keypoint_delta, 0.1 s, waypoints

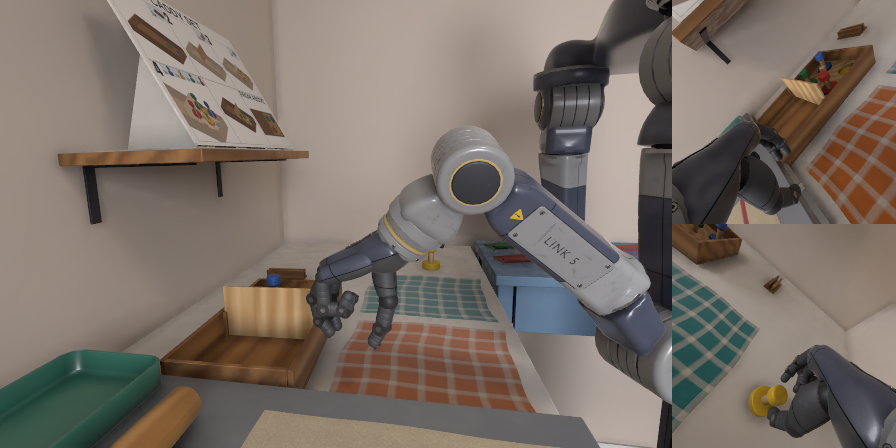R 254 243 1044, 0 100 0, -98 0 21, 23, tips 16 20 124, 16 73 125, 6 43 74, -10 40 66, -21 39 60. L 15 209 444, -9 99 6, 86 10 -50, 41, tips 15 -19 124, 23 -75 125, 6 -75 125, -10 -40 66, -22 -39 60. Base. Camera 1114, -1 17 99, 100 3 0

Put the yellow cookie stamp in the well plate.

R501507500494499501502499499t499503500i499497500m500500500r500500500l501500500 L500500500504500498496499502t500500500i500501500m500500500r500500499l501500500 B501501500
